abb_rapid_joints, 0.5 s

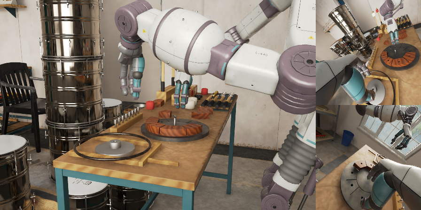R joints 62 43 -79 115 72 -52 -30, 461 8 105, 1 0 -100, -7 100 0, 68, tips 21 14 153, 30 102 154, 6 102 154. L joints 10 47 10 115 73 -81 -35, 520 400 215, 0 -1 -100, -64 76 0, 50, tips 21 -23 153, 29 -93 154, 6 -93 154. Torso joints 540. Camera 103 1283 390, 34 -91 -22, -94 -35 1
T_ROB_R: MoveAbsJ [61.8,42.7,-79.3,114.8,72.3,-52.3,-30.1], vmax, fine, tool0;
T_ROB_R: g_MoveTo 67.9;
T_ROB_R: Set_thumb [21.1,13.7,153.1];
T_ROB_R: Set_index [29.6,101.7,154.4];
T_ROB_R: Set_middle [6.1,102.4,154.4];
T_ROB_L: MoveAbsJ [10.1,47.1,10.4,115.0,73.4,-80.7,-35.1], vmax, fine, tool0;
T_ROB_L: g_MoveTo 49.9;
T_ROB_L: Set_thumb [21.4,-22.8,152.9];
T_ROB_L: Set_index [29.4,-93.0,154.3];
T_ROB_L: Set_middle [5.5,-93.2,154.3];
Set_torso [540.0];

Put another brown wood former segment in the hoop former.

T_ROB_R: MoveAbsJ [62.5,51.0,-79.5,114.9,90.0,-59.0,-60.1], vmax, fine, tool0;
T_ROB_R: g_MoveTo 68.1;
T_ROB_R: Set_thumb [21.1,13.8,153.1];
T_ROB_R: Set_index [29.5,101.9,154.4];
T_ROB_R: Set_middle [6.1,102.5,154.4];
T_ROB_L: g_MoveTo 50.1;
T_ROB_L: Set_thumb [21.6,-22.6,152.9];
T_ROB_L: Set_index [29.4,-92.4,154.3];
T_ROB_L: Set_middle [5.3,-93.7,154.3];
